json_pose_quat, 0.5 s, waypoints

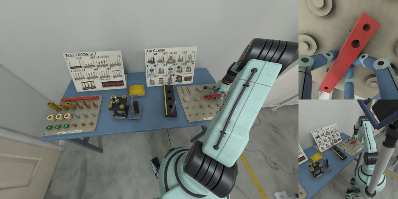R 278 -501 888, 0 0 -100, 95 -31 0, 22, tips 0 -30 146, 9 9 143, -11 10 143. Base. Head -24 54. Camera 39 180 1520, 53 -24 -81, -41 -91 0
{"arm": {"position": [0.278, -0.501, 0.888], "rotation": [0.002, 0.810, 0.587, 0.001], "gripper": 0.022, "thumb": [0.000, -0.030, 0.146], "index": [0.009, 0.009, 0.143], "middle": [-0.011, 0.010, 0.143]}, "base": [0.000, 0.000, 0.000], "head": [-0.419, 0.948]}

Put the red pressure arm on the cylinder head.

{"arm": {"position": [0.278, -0.501, 0.889], "gripper": 0.005, "thumb": [0.000, -0.015, 0.141], "index": [-0.001, -0.001, 0.137], "middle": [-0.002, 0.001, 0.138]}}
